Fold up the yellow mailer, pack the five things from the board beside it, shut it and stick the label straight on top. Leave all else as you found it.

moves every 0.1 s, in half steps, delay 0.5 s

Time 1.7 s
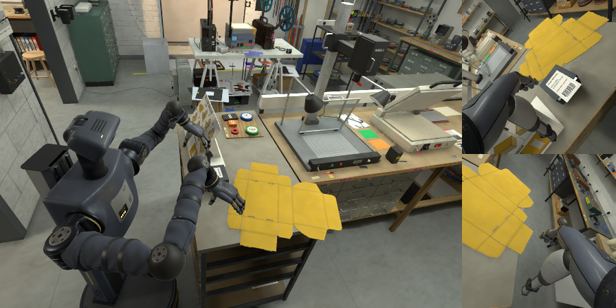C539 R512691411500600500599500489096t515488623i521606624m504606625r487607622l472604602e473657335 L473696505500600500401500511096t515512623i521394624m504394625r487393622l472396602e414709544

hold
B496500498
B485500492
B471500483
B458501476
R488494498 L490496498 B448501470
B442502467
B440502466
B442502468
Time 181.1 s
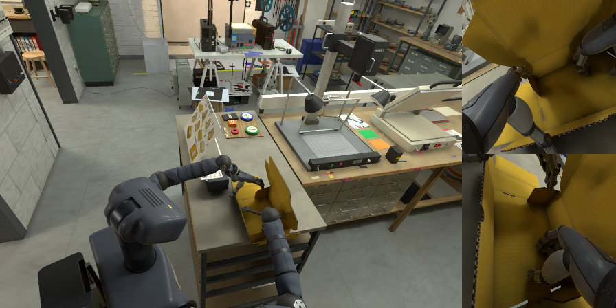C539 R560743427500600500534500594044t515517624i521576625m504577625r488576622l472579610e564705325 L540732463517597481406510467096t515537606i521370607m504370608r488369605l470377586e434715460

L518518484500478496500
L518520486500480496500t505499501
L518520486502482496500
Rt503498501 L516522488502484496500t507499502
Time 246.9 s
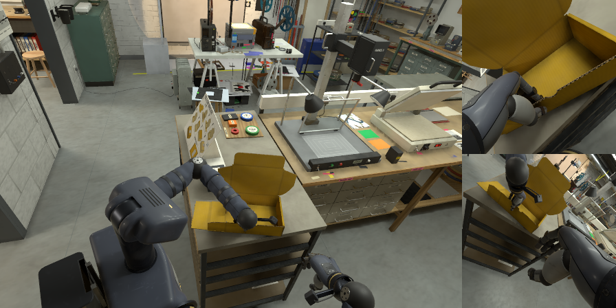C539 R580697348497598518485482597043t515518624i521576626m504576626r487577622l473579609e563685249 L534735419501600501500501400000t515466624i521455624m503453625r488452622l472451610e479680452

L466500495e490468504
L472500497e492476502
L482498498
L492500500
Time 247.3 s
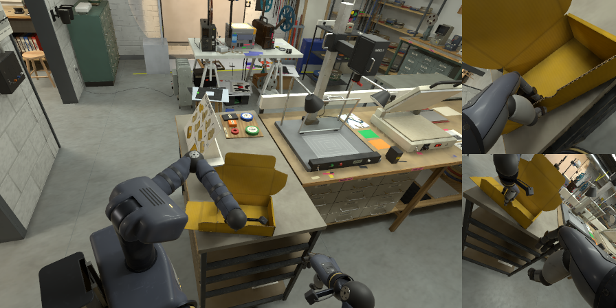C539 R580697348497598517485482597043t515518624i521576626m504576626r487577622l473579609e563685249 L522735418501600501500501400000t515466624i521455624m503453625r487452622l472451610e475673454

hold
hold
Lt504466484i498517490m502507495
Lt501481494i499502499m501500499r500499500l500499500
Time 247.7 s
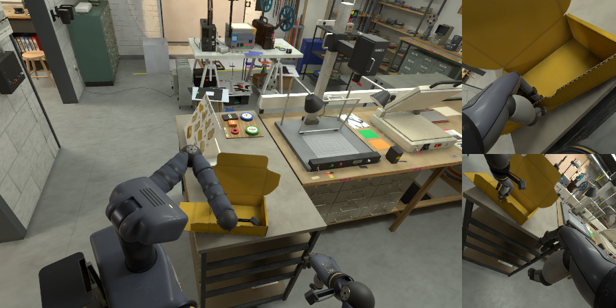C539 R580696348497598517485482597043t515518624i521576626m504576626r487577622l473579609e563684249 L517735417501600501500501400000t515466624i521455624m503453625r488452622l472451610e473668455

Lt500508503i501472505m500480504r499489503l497492502
Lt499533503i502451503m500455504r498463504l495478503
Lt499539501i501449499m500450500r499454501l497457497
Lt501533497m501467497r500460497l502457492
Lt501521495i499486496r502479496l502472492
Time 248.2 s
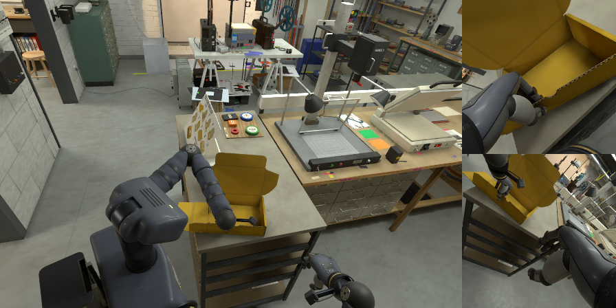C539 R580696348497598517485482597043t515518624i521576626m504576626r487577622l473579609e563684249 L516735417500600501500501400000t515465624i521454624m503453625r487452622l472451610e473668455

Lt501512497m501492498r502488497l503487494
Ll502495497
Ll502497498
L500498500m500499500
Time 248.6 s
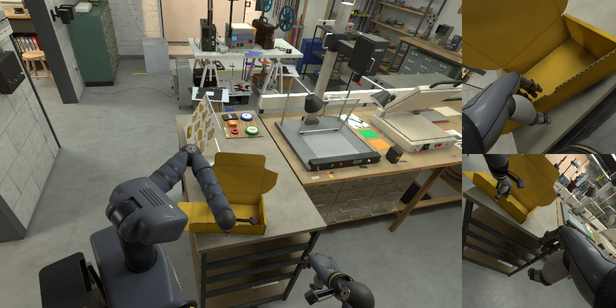C539 R580696348497598517485482597043t515518624i521576626m504576626r487577622l473579609e563684249 L516735417500600501500501400077t514497627i522403627m503405628r486411626l467417611e473668455

L500492500e498484500
L498484500e498470496
L498472498e496456492
L500464496e494446490
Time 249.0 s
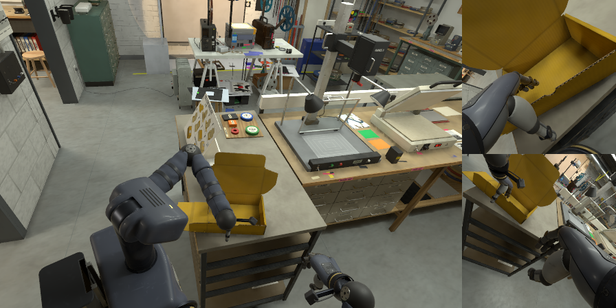C539 R580696348497598517485482597043t515518624i521576626m504576626r487577622l473579609e563684249 L516735417500600501500501400096t515512623i521397625m504394625r488394622l472397603e473668455

L498460496e492442488
L498458498t500490502i500503501m500504500r500504500l500504502e490440488
L494458498i500504501m500512500r500511500e486442486
L492462496t500488501i500508500m500512500r500511500l500507503e484444486
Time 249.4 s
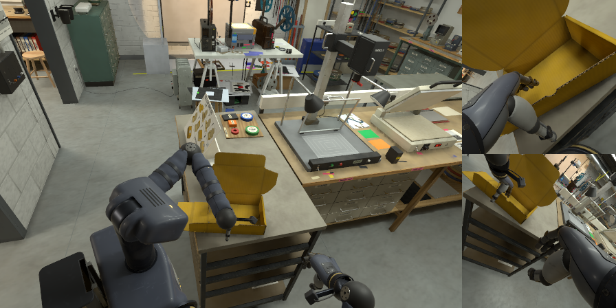C539 R580696348497598517485482597043t515518624i521576626m504576626r487577622l473579609e563684249 L516733417500600501500501400096t515513623i521397625m504393625r488393622l472397603e473663454

L492470496t500495500i500508499m500512500r500511500l500505502e486456488
L494478498t500497500i500507499m500505500r500504500l499504502e488468492
L496490500t500496500i500502499m500504500r500504500
Lt500495500i500501500m500501500l499499500
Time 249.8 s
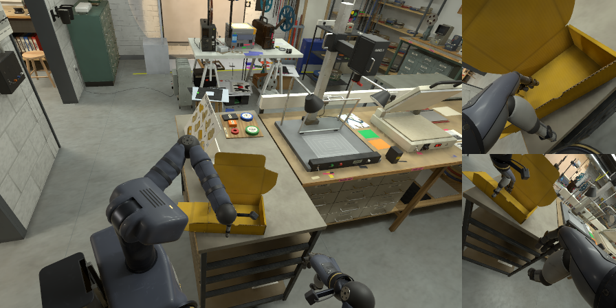C539 R580696348497598517485482597043t515518624i521576626m504576626r487577622l473579609e563684249 L516724416501600501500501400095t515507624i521398626m504396625r488396622l473401605e470650451

Lt500483500i500507501m500505500
Lt500496500i500503500m500502500
Lt500503500i500500499m500499500 B499500501
Lm500498500 B494500510
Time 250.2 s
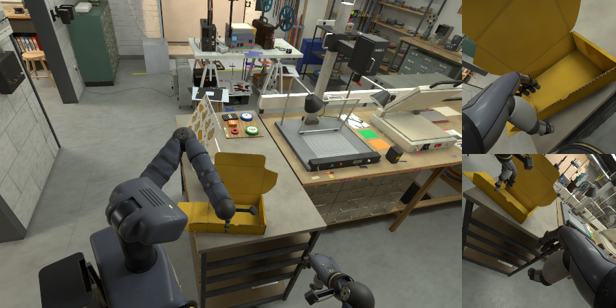C539 R580696348497598517485482597043t515518624i521576626m504576626r487577622l473579609e563684249 L514718416501600501500501400075t515499625i521409625m504409625r488408622l473409609e468643449

Li500498500 B484500527
L494498500 B473499545
R490494502 L490496500 B465498557
R490494502500498498500 L490496500500500498500 B462498561
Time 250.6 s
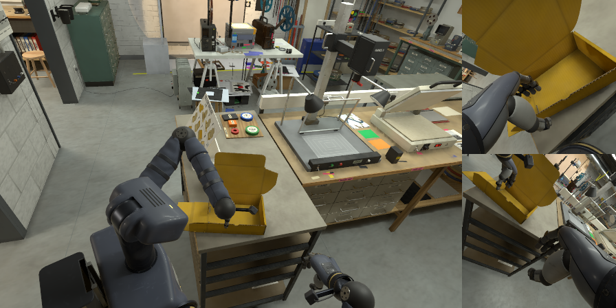C539 R580696348497598517485482597043t515518624i521576626m504576626r487577622l473579609e563684249 L514718416500600501500501400061t515489625i521413626m504413625r488410622l472409609e468643449

B464498557
B470499548
R506504498 B480499532
L506502500 B492500514
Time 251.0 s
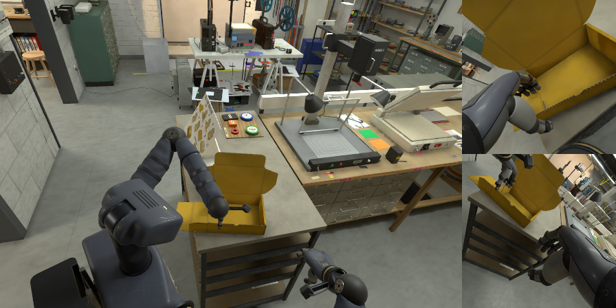C539 R572697356495598517476482595043t515518624i521576626m504576626r487577622l473579609e563684257 L499718417500600501510501400069t515495625i521410625m504411625r488410622l472409609e445643444

R506502500 L508502502
hold
hold
hold
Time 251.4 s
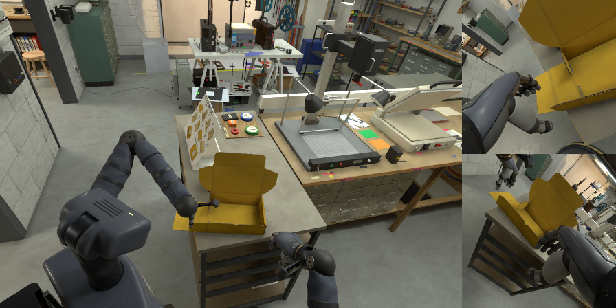C539 R554696366493598516460483590043t515518624i521576626m504576626r487577622l473579609e562684267 L472718415501600501526501403069t515495625i521410625m504411625r488410622l472409609e418643435

hold
hold
R502502502
L500500500
